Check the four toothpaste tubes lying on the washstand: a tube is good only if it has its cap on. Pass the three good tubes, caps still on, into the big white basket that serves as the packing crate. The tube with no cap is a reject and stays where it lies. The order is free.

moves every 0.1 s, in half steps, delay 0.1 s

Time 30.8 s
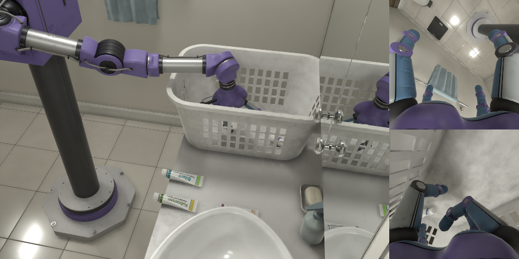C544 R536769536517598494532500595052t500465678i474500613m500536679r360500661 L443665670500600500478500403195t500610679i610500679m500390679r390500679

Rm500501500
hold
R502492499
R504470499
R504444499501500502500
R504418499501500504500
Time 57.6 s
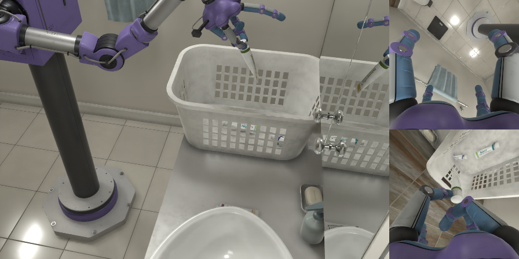C544 R539671528557582499505498600022t500482675i474500613m499524681r360500661 L443665670500600500478500403195t500610679i610500679m500390679r390500679

R544532595501492496500
R544546589501494498500
R541564580501496502500
R537578566500498506500
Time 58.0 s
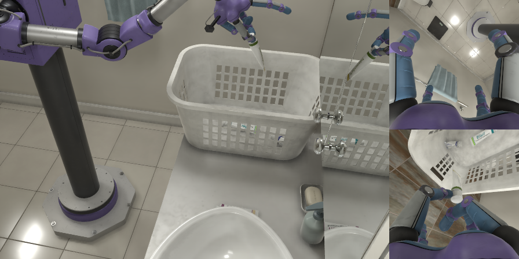C544 R548679548557582502500497600022t500482675i474500613m499524681r360500661 L443665670500600500478500403195t500610679i610500679m500390679r390500679

R531590547500500508500
R527600534500500508500
R523608522500500508500
R520610517500500508500
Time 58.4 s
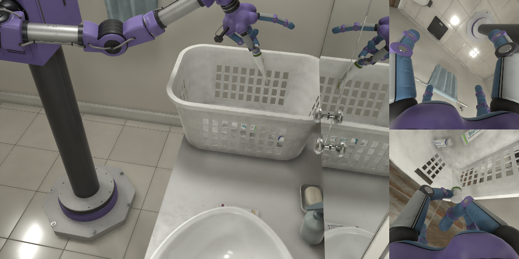C544 R554699558551586502500498600022t500482675i474500613m499524681r360500661 L443665670500600500478500403195t500610679i610500679m500390679r390500679

R519612513502500508500
R518610511502500506500
R514604506
R511596501
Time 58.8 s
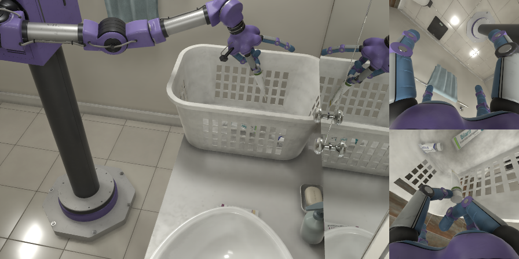C544 R558722562546589503500497600022t500482675i474500613m499524681r360500661 L443665670500600500478500403195t500610679i610500679m500390679r390500679

R506594498
R503590495
R490582495501500502500
R475568495500502508500
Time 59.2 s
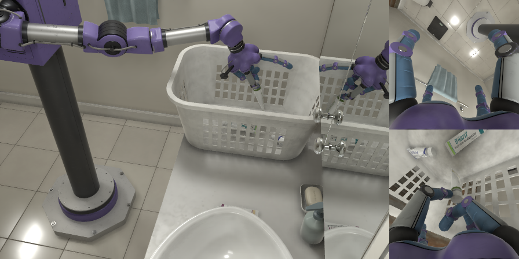C544 R558741562546589503499497600022t500482675i474500613m499524681r360500661 L443665670500600500478500403195t500610679i610500679m500390679r390500679

R463542497501502516500
R454522499501500525500
R448514499500500527500
R443518499501500529500
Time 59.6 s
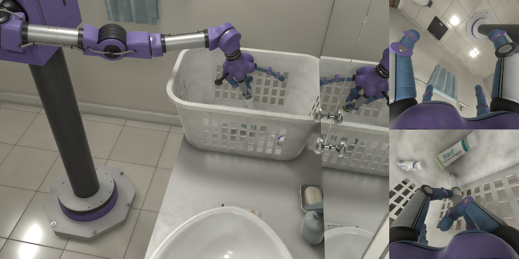C544 R550750562534594503500497600022t500482675i474500613m499524681r360500661 L443665670500600500478500403195t500610679i610500679m500390679r390500679

R441526499501500529500
R439532498501500529500
R437546500501500529500
R439554500501500525500
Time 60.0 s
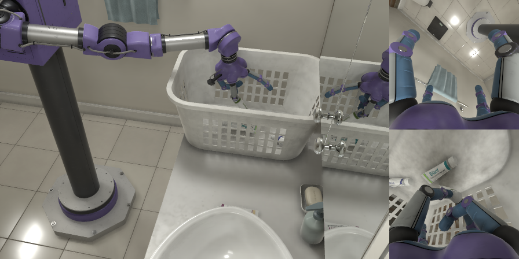C544 R537756562516599503501497600022t500482675i474500613m498524681r360500661 L443665670500600500478500403195t500610679i610500679m500390679r390500679

R449554499500500521500
R460554500500500515500
R472548498500500508500
R477556499500500506500
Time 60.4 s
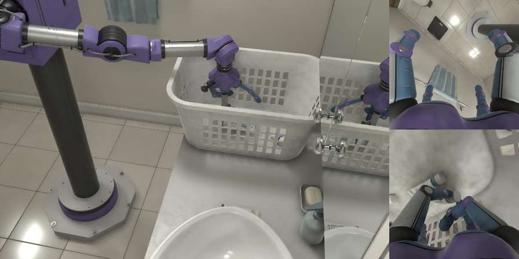C544 R527767562503600503501497600021t500483675i474500613m498524681r360500661 L443665670500600500478500403195t500610679i610500679m500390679r390500679

R485552498
R490544501500500500500
R494528502t500491506m501506503
Rt500485509m502513506
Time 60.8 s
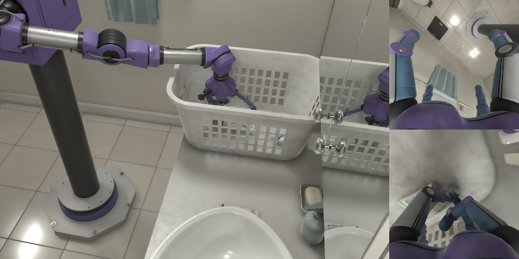C544 R525776562502600504501496600000t500492669i474500613m499512675r360500661 L443665670500600500478500403195t500610679i610500679m500390679r390500679

Rt500476513m502514506
Rt500473513m501505502
Rt500481508m500498499
Rt500503499m499496498
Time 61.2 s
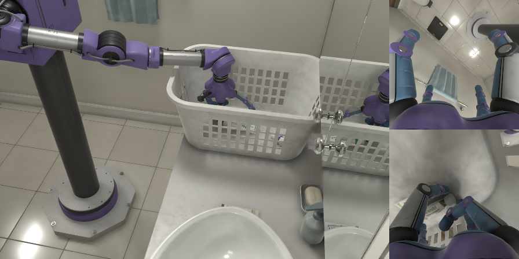C544 R524778562501600503501497600039t500466683i474500613m501524681r360500661 L443665670500600500478500403195t500610679i610500679m500390679r390500679

Rt500514495
Rt500514495
Rt500506498m500499500
Rt500502500
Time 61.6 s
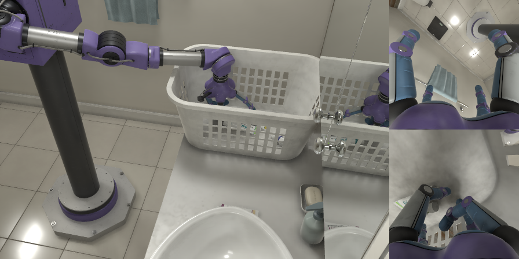C544 R524778562502600503501497600024t500477679i474500613m500521679r360500661 L443665670500600500478500403195t500610679i610500679m500390679r390500679

hold
hold
Rt500502499
Rt500503498
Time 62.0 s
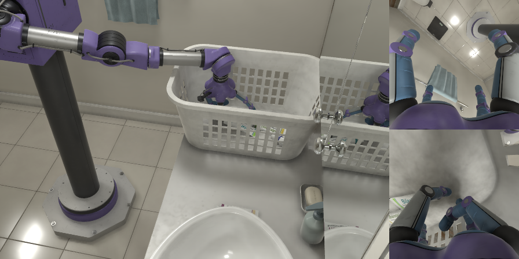C544 R524778562502600503501497600023t500478679i474500613m500520679r360500661 L443665670500600500478500403195t500610679i610500679m500390679r390500679

hold
hold
hold
hold
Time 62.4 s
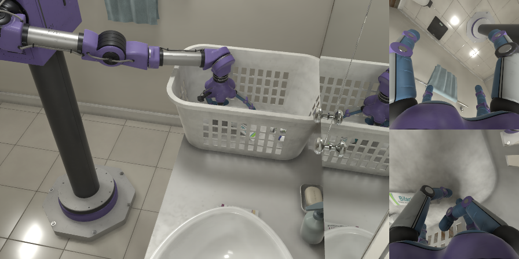C544 R524778562502600503501497600020t500480677i474500613m500520679r360500661 L443665670500600500478500403195t500610679i610500679m500390679r390500679

hold
hold
hold
hold
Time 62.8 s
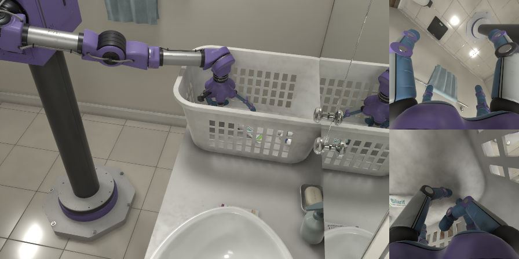C544 R524778562502600503501497600020t500480677i474500613m500520679r360500661 L443665670500600500478500403195t500610679i610500679m500390679r390500679

hold
hold
hold
hold
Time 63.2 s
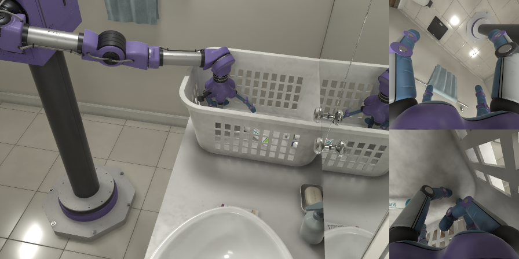C544 R524778562502600503501497600020t500480677i474500613m500520679r360500661 L443665670500600500478500403195t500610679i610500679m500390679r390500679

hold
hold
hold
hold
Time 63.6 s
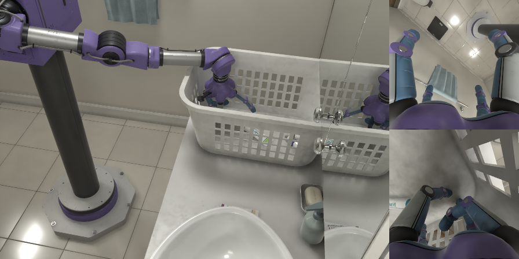C544 R524778562502600503501497600020t500480677i474500613m500520679r360500661 L443665670500600500478500403195t500610679i610500679m500390679r390500679

hold
hold
hold
hold
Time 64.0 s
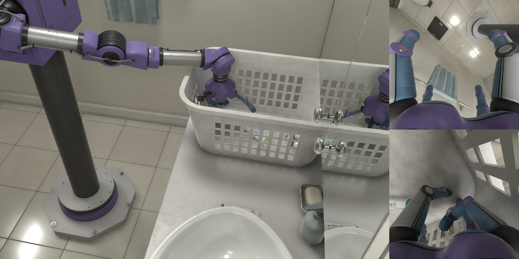C544 R524778562502600503501497600020t500480677i474500613m500520679r360500661 L443665670500600500478500403195t500610679i610500679m500390679r390500679

hold
hold
hold
hold
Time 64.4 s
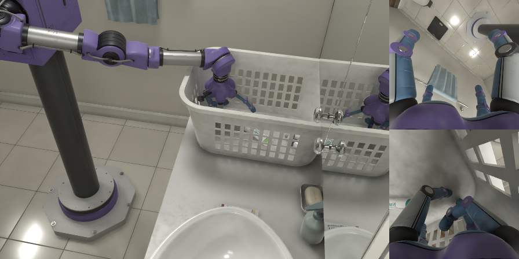C544 R524778562502600503501497600020t500480677i474500613m500520679r360500661 L443665670500600500478500403195t500610679i610500679m500390679r390500679

hold
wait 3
R506482494503502497500
R513464488505502496500
R516452483507502496500
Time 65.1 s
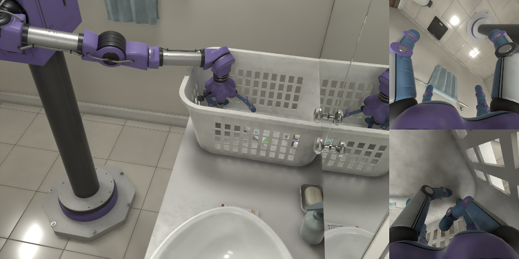C544 R525776561502600504502496600020t500480677i474500613m500520679r360500661 L443665670500600500478500403195t500610679i610500679m500390679r390500679

R518446482506504494500
R519446480508506493500
R522446477510506491500
R529438470513508488500
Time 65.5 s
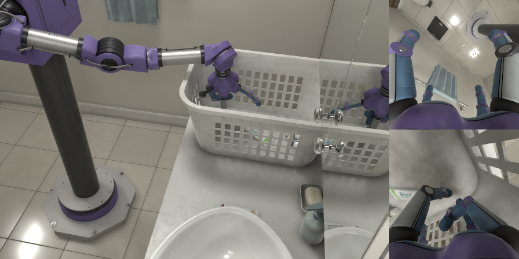C544 R529766558507599509505490599020t500480677i474500613m500520679r360500661 L443665670500600500478500403195t500610679i610500679m500390679r390500679

R534432467518512482500
R538430461519514480500
R537436464518514482500
R531446472514510485500
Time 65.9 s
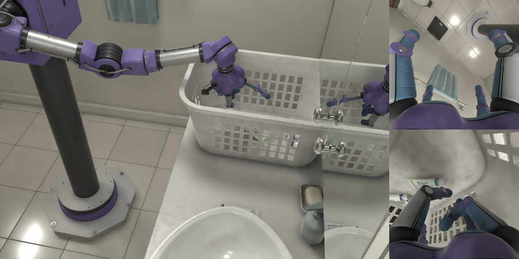C544 R536752551520596519510478597020t500480677i474500613m500520679r360500661 L443665670500600500478500403195t500610679i610500679m500390679r390500679

R521462481509508489500
R511482488505504494500
hold
hold
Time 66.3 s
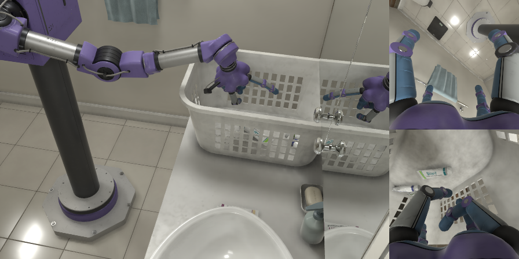C544 R541743547529593525514471594020t500480677i474500613m500520679r360500661 L443665670500600500478500403195t500610679i610500679m500390679r390500679

hold
hold
Rt500488501i502500508m500507500
Ri504500512
Rt500488501i505500512m500507500
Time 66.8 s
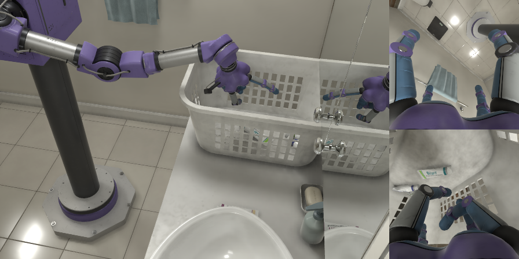C544 R541743547529592525514470594029t500474678i475500617m500523679r360500661 L443665670500600500478500403195t500610679i610500679m500390679r390500679

Rt500495499i505500512m500507500
Ri506500512m500507500
Rt500498500i507500512m500507500
Rt500496502i507500512m500507500
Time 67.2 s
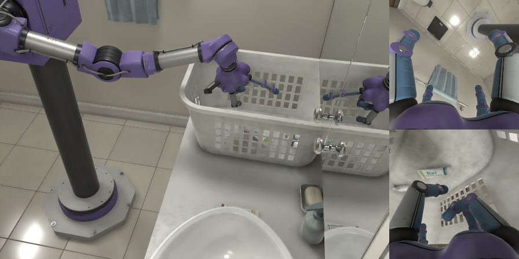C544 R541743547529592525514470594045t500466677i482500633m500531679r360500661 L443665670500600500478500403195t500610679i610500679m500390679r390500679

Ri508500511
Rt500498501i508500511
Ri509500511
Ri509500510
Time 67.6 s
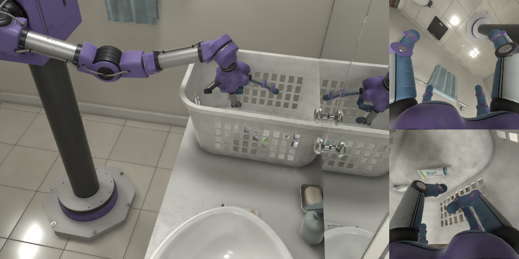C544 R541743547529592525514470594054t500463679i491500647m500537679r360500661 L443665670500600500478500403195t500610679i610500679m500390679r390500679

Ri510500510
Ri511500510
Ri511500509
Ri512500509
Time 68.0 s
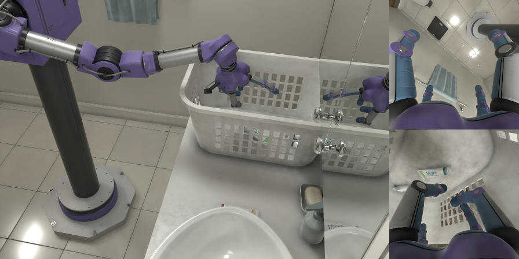C544 R541743547529592525514470594054t500463679i503500659m500537679r360500661 L443665670500600500478500403195t500610679i610500679m500390679r390500679

Ri512500508
Ri512500508
Ri513500507
Ri513500507
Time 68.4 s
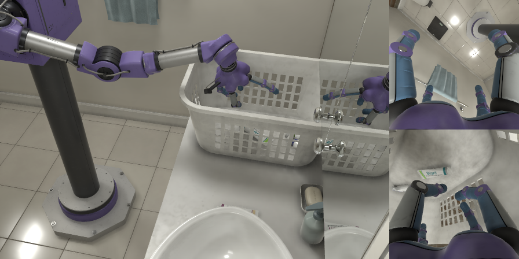C544 R541743547529592525514470594054t500463679i518500670m500537679r360500661 L443665670500600500478500403195t500610679i610500679m500390679r390500679

Ri514500506
Ri514500506
Ri514500505
Ri515500505
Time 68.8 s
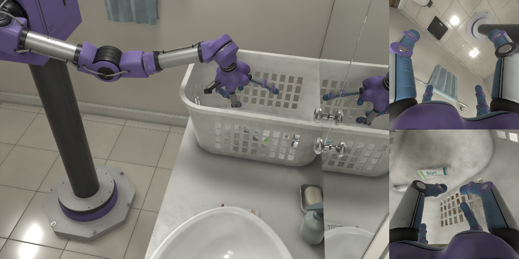C544 R541743547529592525514470594054t500463679i534500678m500537679r360500661 L443665670500600500478500403195t500610679i610500679m500390679r390500679

Ri515500504
Ri515500503
Ri515500503
Ri516500502
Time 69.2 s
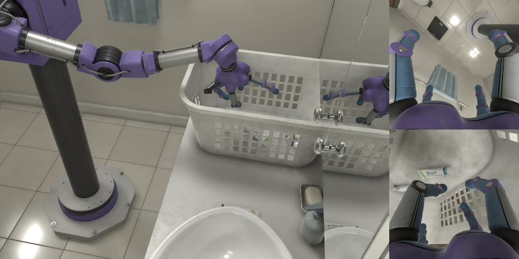C544 R541743547529592525514470594054t500463679i553500683m500537679r360500661 L443665670500600500478500403195t500610679i610500679m500390679r390500679

Ri516500501
Ri516500501
Ri516500500
Ri516500499
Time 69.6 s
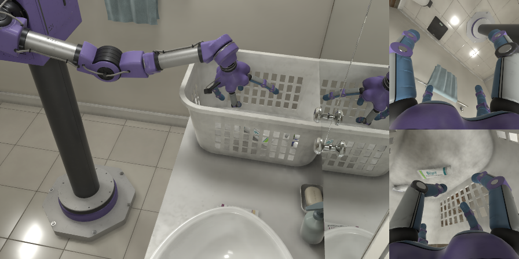C544 R541743547529592525514470594054t500463679i572500685m500537679r360500661 L443665670500600500478500403195t500610679i610500679m500390679r390500679

R496500501i516500498
R493500504i516500498
R491500505i516500497
R489500505i516500496
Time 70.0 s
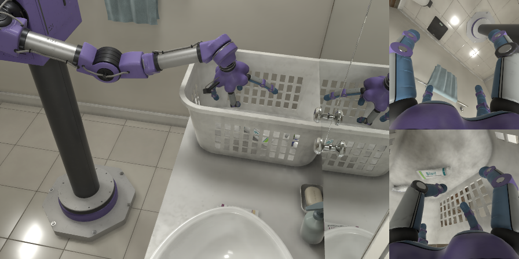C544 R540743547529592525514470594054t500463679i592500683m500537679r360500661 L443665670500600500478500403195t500610679i610500679m500390679r390500679

R489500504i516500495
R489502504i516500495
R489500504i515500494
R489500505i515500493
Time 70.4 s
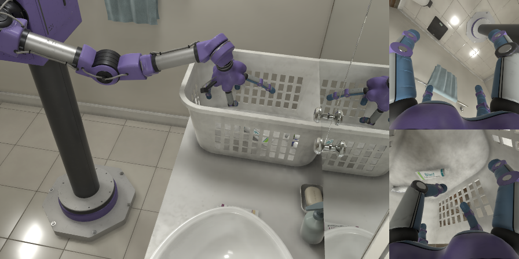C544 R538743548529592525514470594054t500463679i612500677m500537679r360500661 L443665670500600500478500403195t500610679i610500679m500390679r390500679

R489500505i515500493
R489500504i514500492
R489502504i512500493
R489500505i509500493
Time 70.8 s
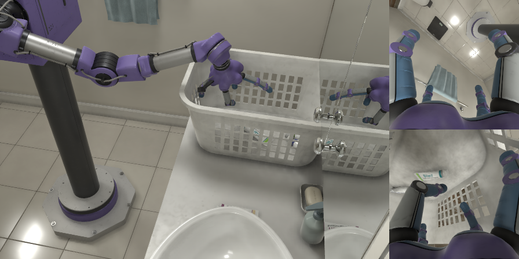C544 R535743549529592525514470594054t500463679i629500669m500537679r360500661 L443665670500600500478500403195t500610679i610500679m500390679r390500679

R489498505i509500493
R489500505i508501494
R487502506i510501493
R485504507i512502492
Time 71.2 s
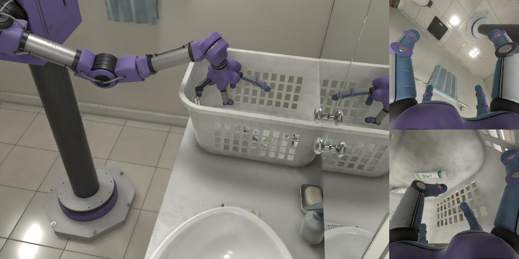C544 R534742550530592525514470595054t500463679i629499668m500537679r360500661 L443665670500600500478500403195t500610679i610500679m500390679r390500679

R485504507
R485502507i512502492
R485502507i512502491
R485502507
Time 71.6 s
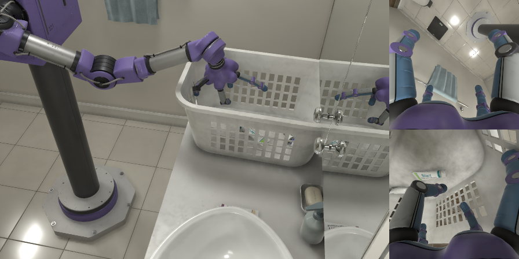C544 R531743551529592525514470595054t500463679i630500668m500537679r360500661 L443665670500600500478500403195t500610679i610500679m500390679r390500679

R487502506
R487502506i511500493
R489500505i510500494
R492500502i510499494
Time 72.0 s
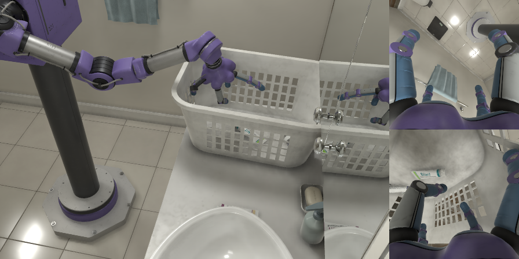C544 R529743552530592525514470595054t500463679i632501666m500537679r360500661 L443665670500600500478500403195t500610679i610500679m500390679r390500679

Ri511499493
Ri511499492
Ri509500493
Ri504502496
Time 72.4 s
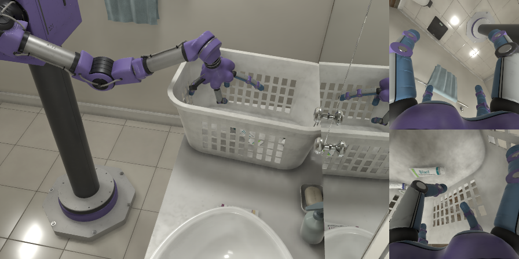C544 R528743552529592525514470595054t500463679i637499664m500537679r360500661 L443665670500600500478500403195t500610679i610500679m500390679r390500679

Ri501503498
Ri500505499
Ri499504500
Ri501502499
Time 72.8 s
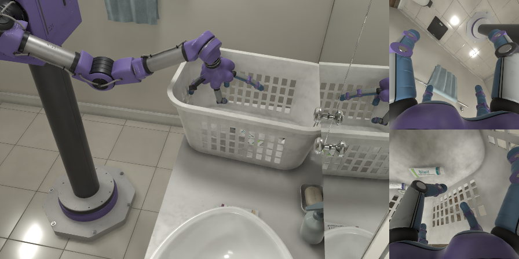C544 R528743552529592525514470595054t500463679i636502663m500537679r360500661 L443665670500600500478500403195t500610679i610500679m500390679r390500679

Ri503499498
Ri504497498
Ri506495497
Ri506493496
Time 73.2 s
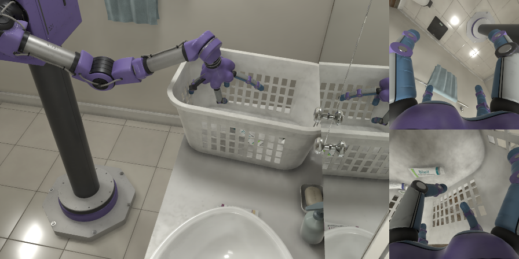C544 R528743552529592525514470594054t500463679i637502663m500537679r360500661 L443665670500600500478500403195t500610679i610500679m500390679r390500679

Ri507493495
R498502501i505495496
Ri503500497
Ri501506499
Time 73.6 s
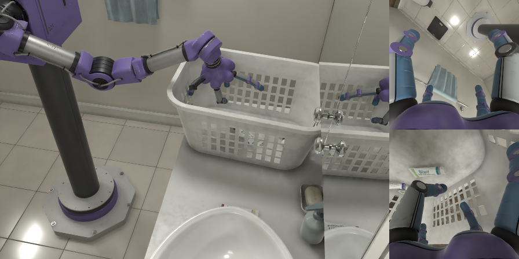C544 R528743552529592525514470594054t500463679i638495663m500537679r360500661 L443665670500600500478500403195t500610679i610500679m500390679r390500679

Ri499509499
Ri499509500
Ri500508499
Ri502499499
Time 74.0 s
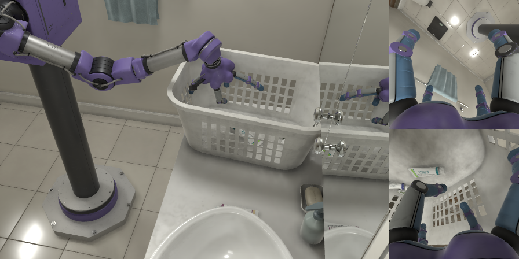C544 R528743552529593525514470594054t500463679i636504663m500537679r360500661 L443665670500600500478500403195t500610679i610500679m500390679r390500679

Ri504494498
Ri505491497
Ri506491496
Ri506492496
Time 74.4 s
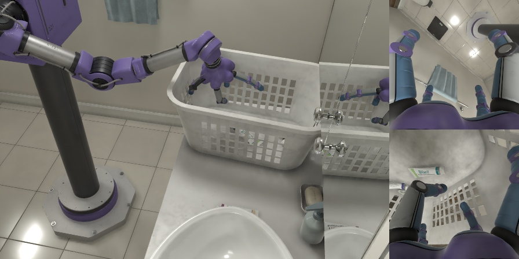C544 R528743552529592525514470594054t500463679i637499663m500537679r360500661 L443665670500600500478500403195t500610679i610500679m500390679r390500679

Ri506496496
Ri506502496
Ri504509497
Ri502509498
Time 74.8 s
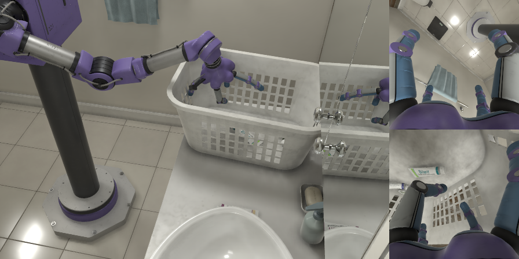C544 R528743552529592525514470594054t500463679i638494662m500537679r360500661 L443665670500600500478500403195t500610679i610500679m500390679r390500679

Ri500509499
Ri499508499
Ri499505500
Ri500499500
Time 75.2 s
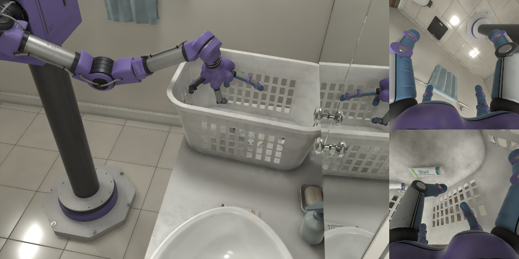C544 R528743552529592525514470595054t500463679i637506662m500537679r360500661 L443665670500600500478500403195t500610679i610500679m500390679r390500679

Ri502494499
Ri503494498
Ri504495498
Ri505495497
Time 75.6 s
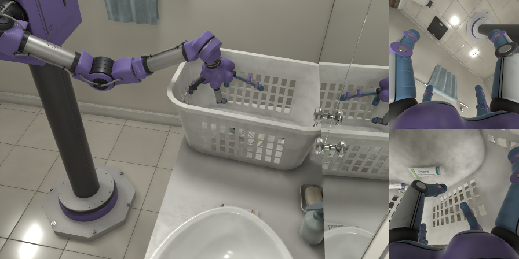C544 R528743552529592525514470594054t500463679i637501662m500537679r360500661 L443665670500600500478500403195t500610679i610500679m500390679r390500679

Ri506495496
hold
Ri505499496
Ri504502497
Ri503505498
Ri502508498
Ri501509498
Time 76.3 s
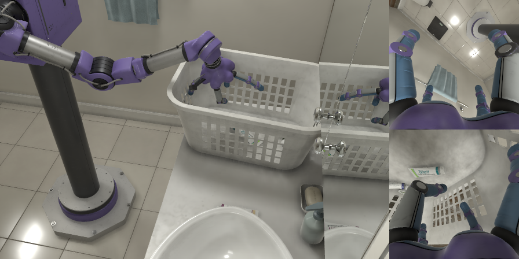C544 R528743552529592525514470594054t500463679i638498662m500537679r360500661 L443665670500600500478500403195t500610679i610500679m500390679r390500679

Ri501506499
Ri501500499
Ri502494499
Ri504491498
